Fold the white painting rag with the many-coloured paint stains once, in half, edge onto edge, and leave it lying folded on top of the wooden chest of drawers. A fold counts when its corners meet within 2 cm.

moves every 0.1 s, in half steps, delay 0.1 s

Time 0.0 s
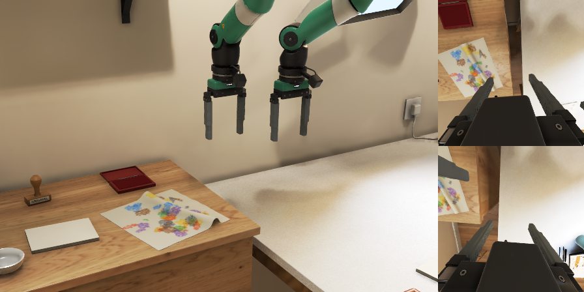C520 R543623598500600500586500551080e584519582 L503623600500600500586500551080e524517564

hold
B501503501
B504511504
B508522509
B512534514
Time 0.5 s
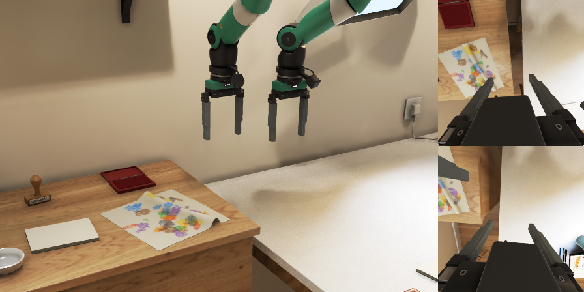C520 R539623596500600500585500552080e580519582 L498623598500600500585500552080e520517562

B515544518
B517553521
B520560524
B521565526
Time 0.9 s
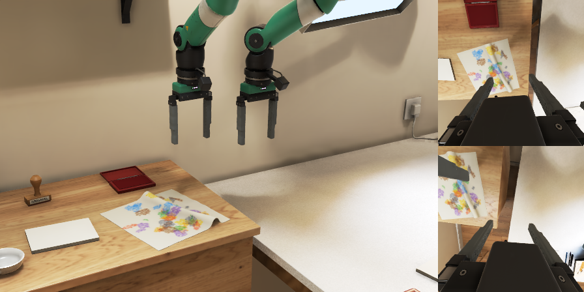C520 R515623588500600500582500557080e557519576 L475623587500600500582500557080e498517553

B522567527
B522568527
B522567527
B521564526
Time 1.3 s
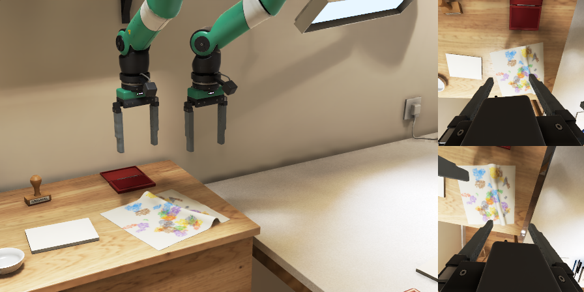C520 R484623575500600500578500563080e526519566 L443623571500600500578500563080e469517539

B520558524
B517551521
B514542517
B511531513
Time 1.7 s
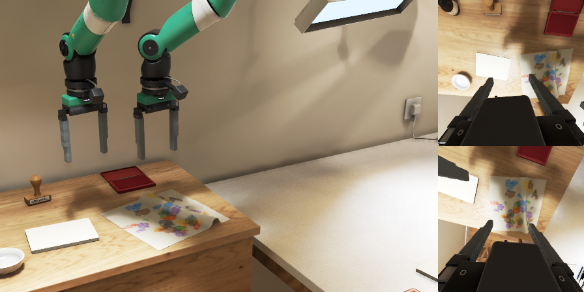C520 R459623563500600500574500567080e503519556 L419623557500600500574500567080e448517526

B507520508
hold
hold
hold
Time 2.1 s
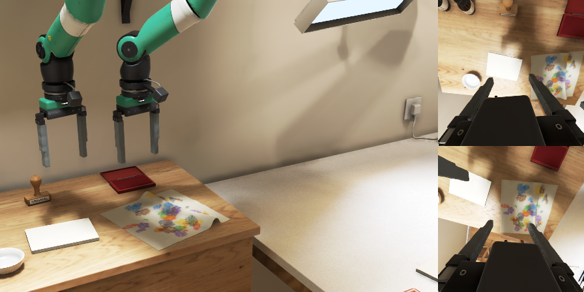C520 R454623560500600500573500568080e497519554 L414623553500600500573500568080e443517523

hold
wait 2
R499502502499498502460 L501502503502502501460
R500504506497496501460 L501502504503504499460
R500506513496494505460 L503506509506506500460
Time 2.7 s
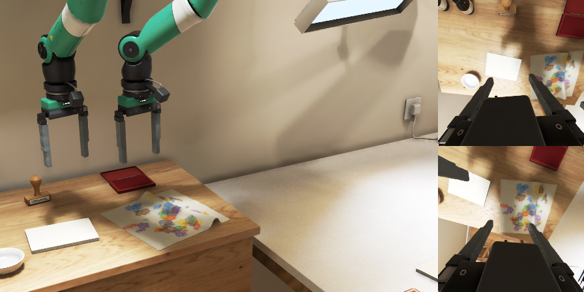C520 R454623560500600500573500569078e497519554 L414623553500600500573500568080e443517523

R500510521494490506465 L504510514509510499461
R497512528492486510500 L509514518513514500500
R498516537491482514500 L512516523515518499500
R497518547492476518500e548546533 L514518528519522500500
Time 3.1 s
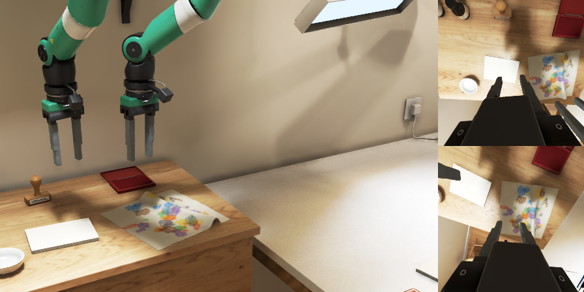C520 R454625564496600496568506573036e500521558 L415625556501600506577496563036e444520521

R499518556493472523500e560558534 L515520532523526499500
R503518562494470525500 L519520533527530502500e531556462
R504514564497470528500 L519516533528530503500e534558459
R506510567500472532500 L521510534528530505500e534554459
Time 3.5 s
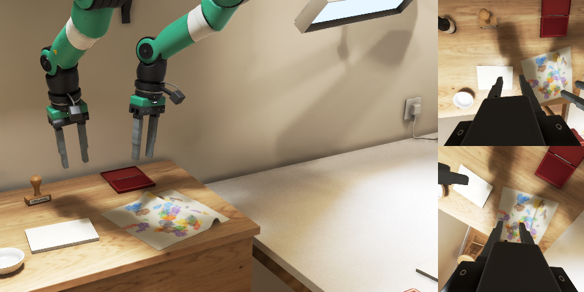C520 R454628573484598490554517582036e509529565 L418628561502598519586489549036e448528516

R509508568505472531500 L520508530527530507500e531544464
R511504569508472532500 L520504530527530509500e531542464
R513500571512472533500 L519500527529528509500e531538464
R519496571517472533500 L520496528530528512500
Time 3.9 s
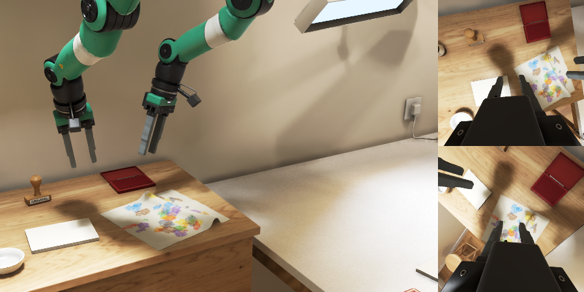C520 R456629585468594488535524590036e519536569 L421629566503594533594486531036e453535510

R521492572519474533500 L519492525529528514500
R525488571523476533500 L520488523529528516500
R528486570526478531500 L519484519527526515500
R528484562527480526500 L518482516525524514500
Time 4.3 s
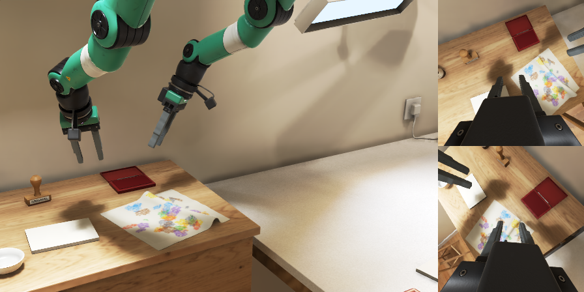C520 R459627597452587492517519597036e530541570 L424628571503588548599490513036e459541504

R526484555526484523500 L517482514523520514500
R521484545524488518500 L513484513519516512500
R521488534520490515500 L512486508515512511500
R515490524514494509500 L507490504510508508500
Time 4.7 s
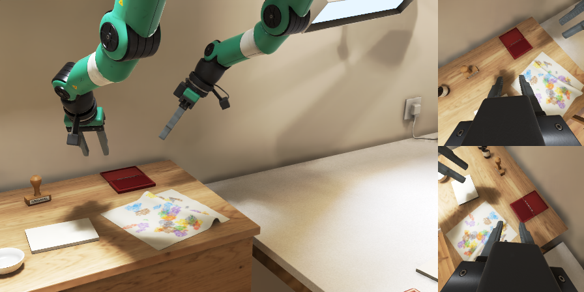C520 R464625606441581499506505600036e537544569 L427625573502581559600497500036e463544499

R510494516509496505500 L505492504507506504500
hold
hold
hold
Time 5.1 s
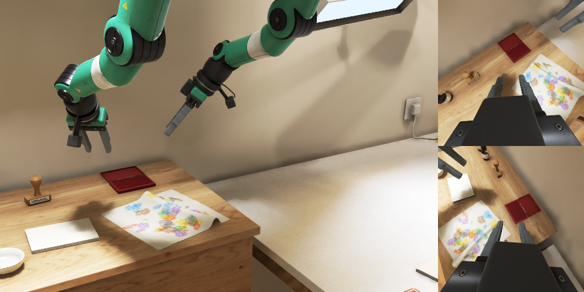C520 R465624609439579502503500600036e538544568 L428624573502579562600500497036e464544498

R500502500
R500508500e501508498 L500508500e503508499
R500518500e503520499 L500520500e503520499
R500534500e503536499 L500536500e503536499
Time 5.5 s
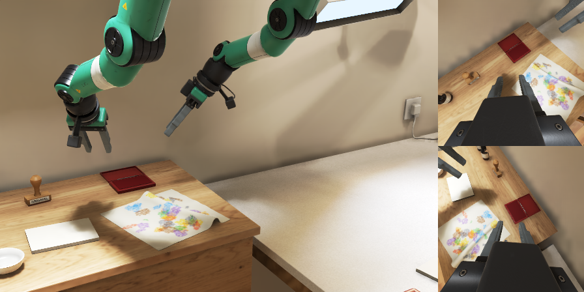C520 R465625609439579502503500600036e538545569 L428625573502579562600500497036e464545498

R500550500e499546502 L500550500e499546502
R500564500e496550507 L500562500e496550505
R500568500e493550508 L500566500e494550506
R500562500e496550505 L500564500e496550505
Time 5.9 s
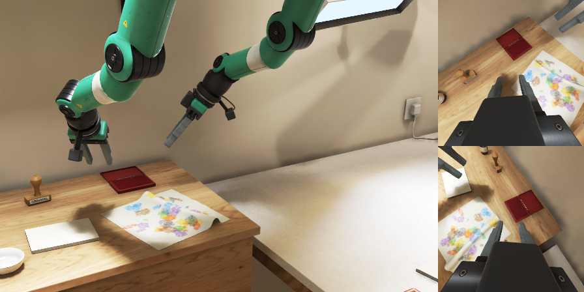C520 R465635609439579502503500600036e538553569 L428635573502579562600500497036e463553499

R500556500e499552502 L500556500e499552502
R499552502e500554500 L500552500e500554500
R500552500e503554499 L500552500e503554499
R500552500e503554499 L500552500e503554499
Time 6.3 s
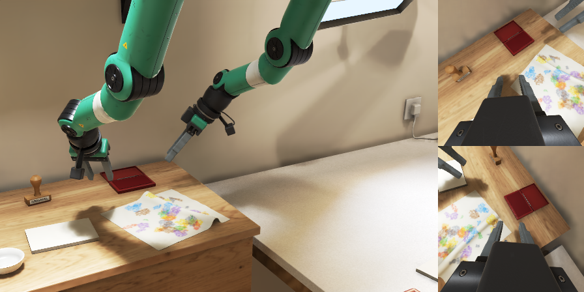C520 R466644609439579502503500600036e537562570 L428644573502579562600500497036e463562499

R500552500e503554499 L500554500e500554500
R500552500e500554500 L500552500e503554499
R500552500e500554500 L500554500e500554500
R500554500e500554500 L498552499e501554498
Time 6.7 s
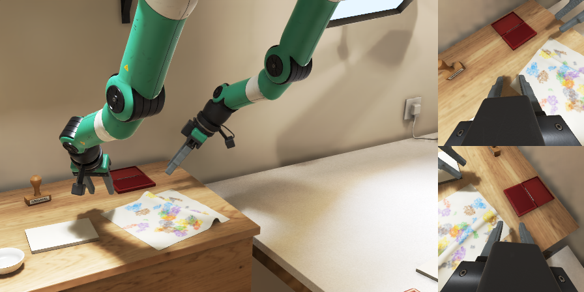C520 R465653609439579502503500600036e538572569 L428653573502579562600500497036e463572499

R500550500e503556497 L500548500e503556497
R500538500e507556492 L500536500e509556492
R500520500 L500522500e509538492
Le506518496
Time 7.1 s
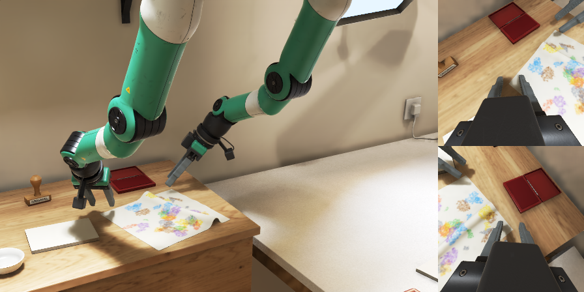C520 R466660609439579502503500600036e538581568 L428660573502579561600500497036e464581498

R500502500
hold
hold
hold
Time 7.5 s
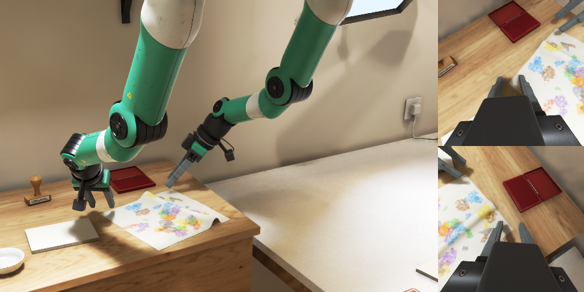C520 R466660609439579502503500600036e538581568 L428660573502579562600500497036e464581498

R500502500 L500502500
R500506500501500503500 L500506500
R500512500 L500510500
R501514498 L500514500499500502500
R502516501 L500516500
R502514501 L500516500
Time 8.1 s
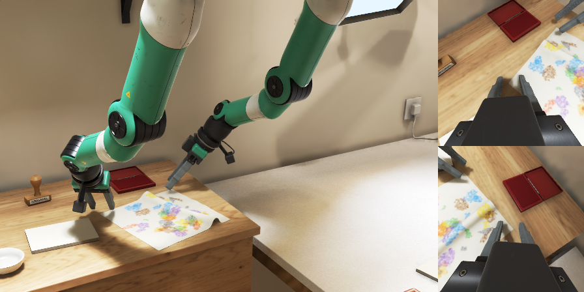C520 R466662609438578502503500600036e538581569 L428662573502579562600500497036e463581499

R502514501 L500514500
R500514500 L500514500
R500516500 L500514500
R500516500 L500516500
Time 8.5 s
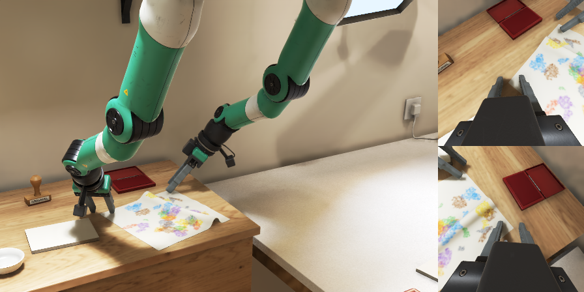C520 R466664609438578502503500600036e536579571 L428664573502579561600500497036e461579501

R501500498 L501500498
hold
R503500497
L502500501
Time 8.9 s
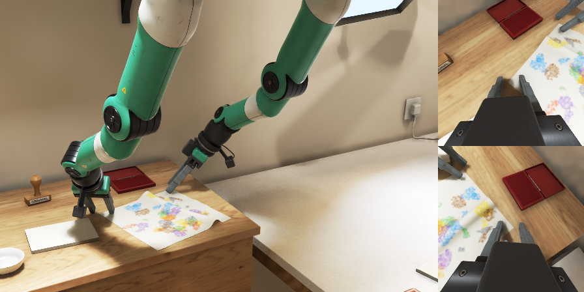C520 R466664609438578502503500600036e537580571 L428664573502579562600500497036e461580501

hold
hold
R500502487500500500464 L513502500500500500464
R500504479 L523504499
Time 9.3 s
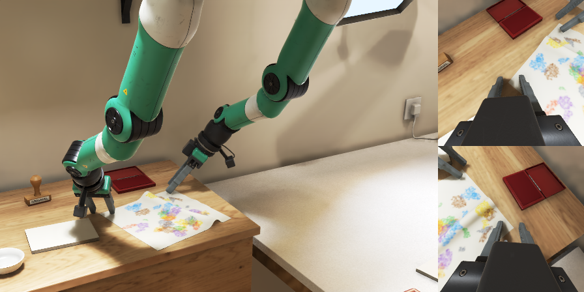C520 R466664609438578502503500600036e537580571 L428664574502579561600500497036e462580500

R501504477 L524504497
hold
hold
hold
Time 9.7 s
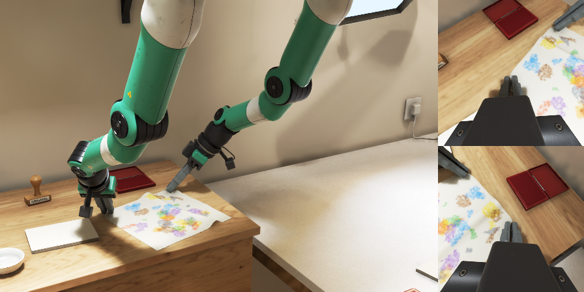C520 R466664606438578502503500600002e538581568 L431664574502579562600500497002e464581499

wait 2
R503500497504500499500 L501500498501498504500
R504494495508500501500 L504494495501498509500
R508484490514500502500 L509484490504496514500
R513472485518500504500 L513472485505496516500
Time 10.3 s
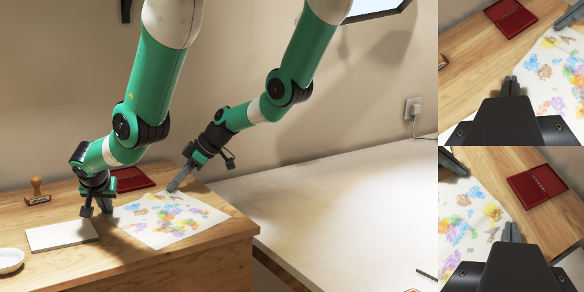C520 R466664606438578504503497600002e540583565 L431664573499579562600503497002e468583496

R519460481520500504500 L519458479506496519500
R525450474522502505500 L525448474506496521500
R528440471523502506500 L531440468507494523500
R533436464525502506500 L535438465507494525500
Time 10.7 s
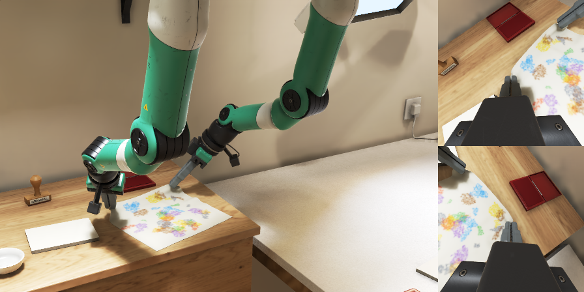C520 R469657602436576513504486599002e550587553 L435657570489576564599514500002e479587485

R538438460525500506500 L539440458508494526500
R545446453525500506500 L545446453508496526500
R550462449524498504500 L549462446505500525500
R554480444523496499500 L554480444499504523500
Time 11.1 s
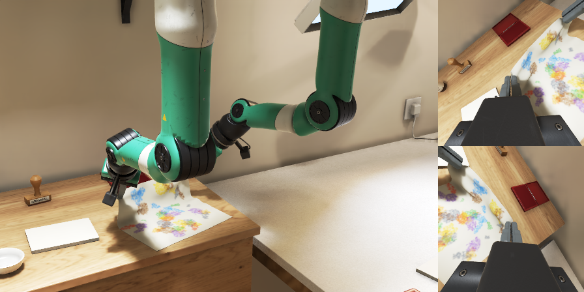C520 R476647595434571525505471596002e564587541 L442647562476571566596529504002e490587470

R553504446521492494500 L554506444494508519500
R553526448518488491500 L551524445490510518500
R550542449516486488500 L549540446488512517500
R548548450515486486500 L548548448486514517500
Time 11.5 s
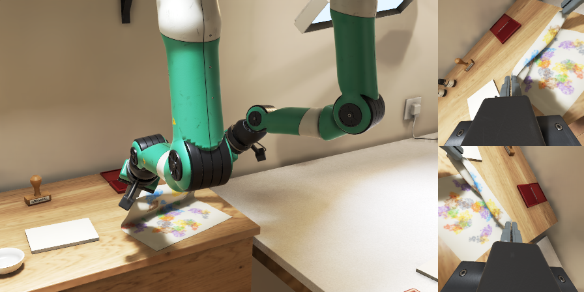C520 R485648586435570530499460592002e574585535 L451648553470570565592540499002e494585459

R548550450515486486500 L548550448487514515500
R547548452515486486500 L548550450487514515500
R544544455514488488500 L545544453487512515500
R538536460514488488500 L539536458487512513500
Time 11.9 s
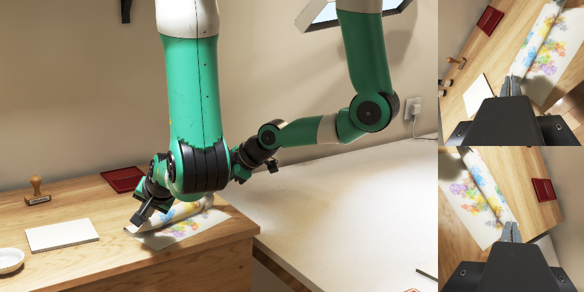C520 R494656578439573531488452587002e581583535 L459656544469572562587548488002e491583452

R532528466512490489500 L533526464489510513500
R525520474512490489500 L526520473490510511500
R519514481509492490500 L517512480492508510500
R512508489509492492500 L510508489493506508500
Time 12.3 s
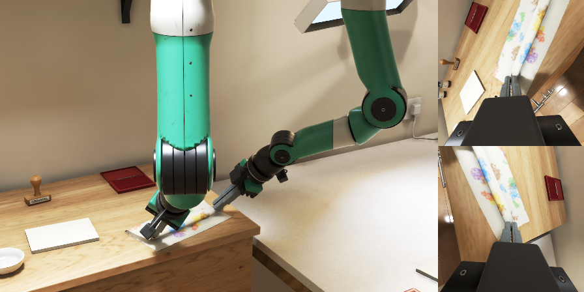C520 R499661572441574533480447582002e585583538 L464661538467574559582553480002e486583450

R506504494 L504504493
L503502497497502503500
R502500501501500498500
hold
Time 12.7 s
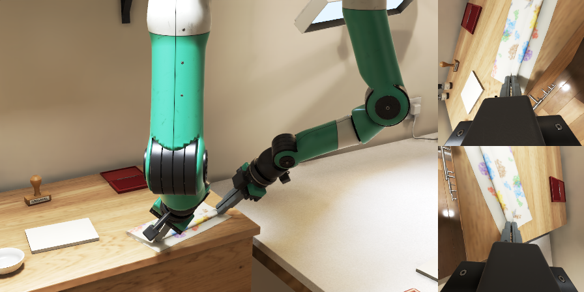C520 R500661571442574534476445580002e586582539 L465661537466574558580555477002e485583450

hold
hold
L504500493
R500500500 L508500488
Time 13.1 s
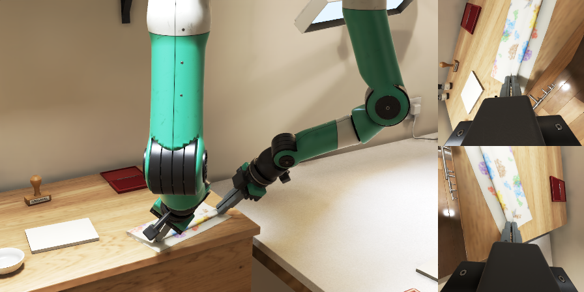C520 R500661571443575534476445580002e586582539 L466661537466574558580555476002e485583449

L508500488
hold
L501500498
hold
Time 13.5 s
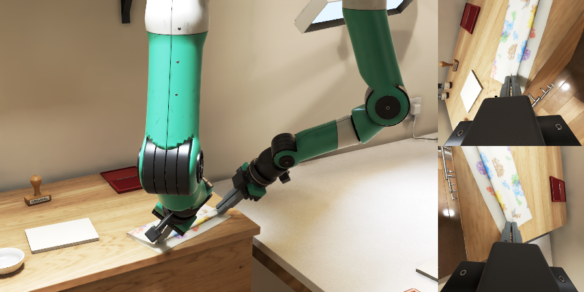C520 R500661571443575534476445580002e586582539 L467661535466574558580555476002e483582448

hold
R500500500500500500514 L500500500500500500514
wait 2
L500500500
R500498500 L500498500501500498500
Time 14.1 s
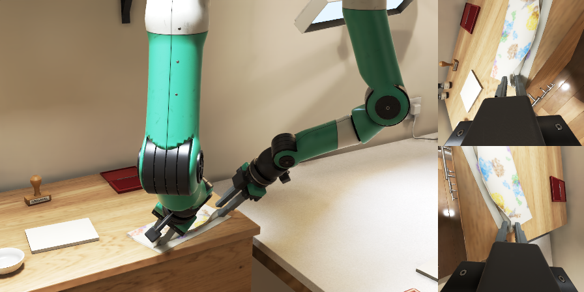C520 R500661571443575534476445580016e586582539 L467661535466574558580555476016e483582448

R503494499495502503500 L501494498501496496500
R505486497488508505500 L503486497504492489500
R505474497481512506500 L506476496508484482500
R500470500474516508500 L501472498511478474500
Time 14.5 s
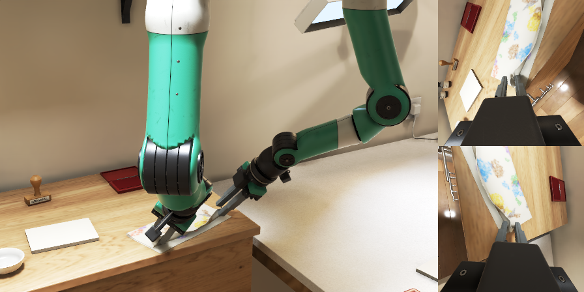C520 R501660571442575532479448583016e587582537 L467660535467575558583552479016e484581447

R492468506469518511500 L494470504512474468500
R481474513467520512500 L487476513513474466500
R472482516466520514500 L483482520516472465500
R464492514464520514500 L484490529515472467500
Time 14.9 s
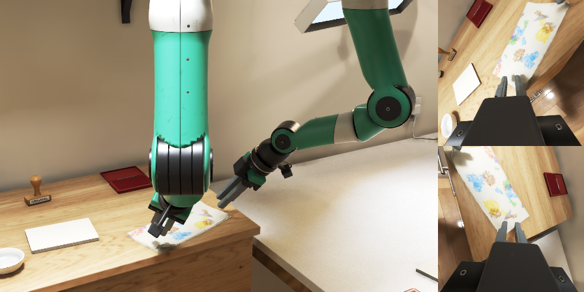C520 R499655572441577525491463592016e584582531 L466655536473576559593537495016e491581446

R462500507464520514500 L489498534515472467500
R461506502464520514500 L495504536515472467500
R463510496465520512500 L500510534516472465500
R468510496469518511500 L503512528515474467500
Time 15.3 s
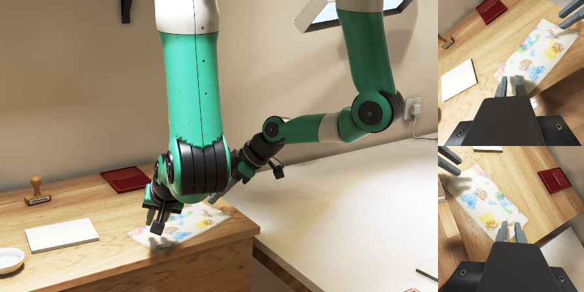C520 R493655573437576516505483598016e577584532 L464655541477576561597518514016e494583451

R475508494472514510500 L503510522511478472500
R485506495480510508500 L504508514509486480500
R494504498488506505500 L503504505504492489500
R498502499 L502502501
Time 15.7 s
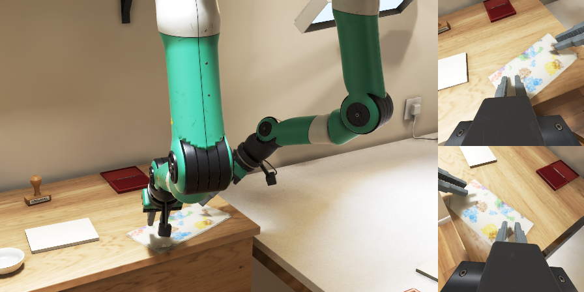C520 R489657572434574510513499599016e574585533 L465657545482575564596501527016e494584454

hold
hold
hold
R498506499500500500491 L500508500500500500491
R499516497 L500516500
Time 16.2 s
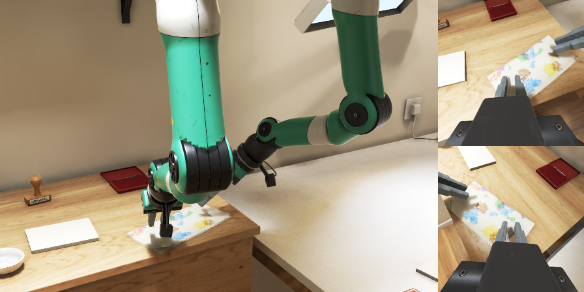C520 R489657572434574510514500599016e574585533 L465657545482575564596500527016e494584454

R501526496 L501526498
R508532496 L502532492
R518528495 L506528483501502503500
R529522495 L509520471
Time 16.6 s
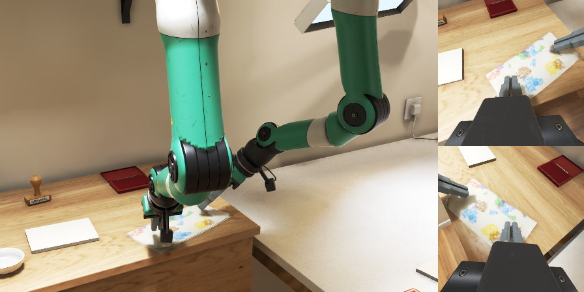C520 R489661572434574509514500599004e573586534 L465661544482575564596500527004e494584455

R537512495 L510510463
R540506494 L511506459
R541502497 L509502461
R541502497 L509502461
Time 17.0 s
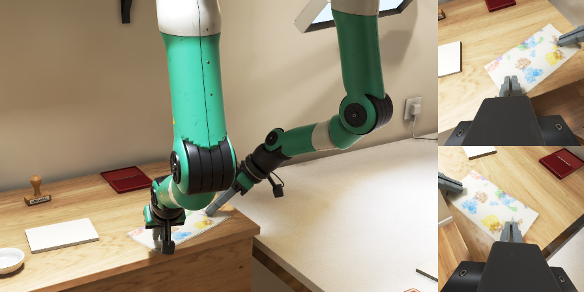C520 R495663571434574509514500599004e574584530 L467663538482574565596501527004e496582451

R540502498 L506502462
R536502499 L505502464
R529502501 L504502470
R523504499 L504504476
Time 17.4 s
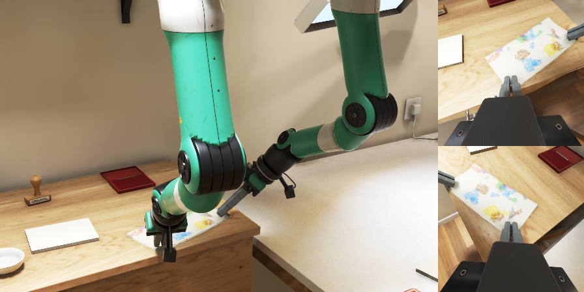C520 R502663571434574509514500599004e573583524 L468663532482574565596501527004e500580447

R515504501 L501504485
R508504501 L501504492
R504504501
L501502498
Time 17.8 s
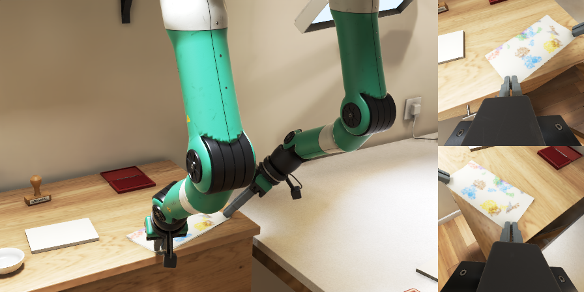C520 R504664571434574510514500599004e572583523 L468664530482574565596501527004e502580447

hold
hold
L497502501
L494502504
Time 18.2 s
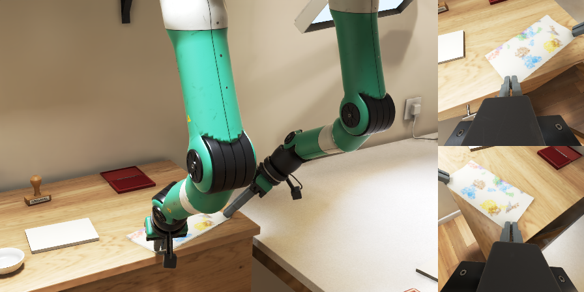C520 R504664571433574509514500599004e572583523 L468664530482574565596501527004e502580447

L489502509
L485502514
L485502514
L487502513
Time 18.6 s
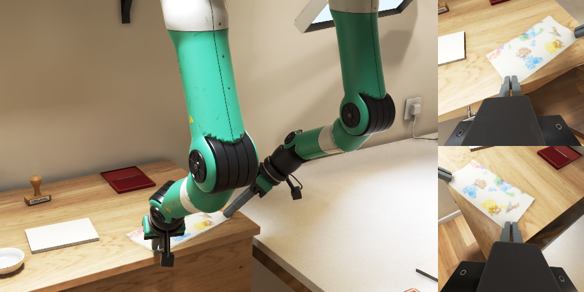C520 R504664571433574510514500599004e572583523 L466664531482574565596501527004e502581450

hold
hold
hold
R502482501501506498540 L498482499498496499540
R504462501501510498540 L499460497499494497540
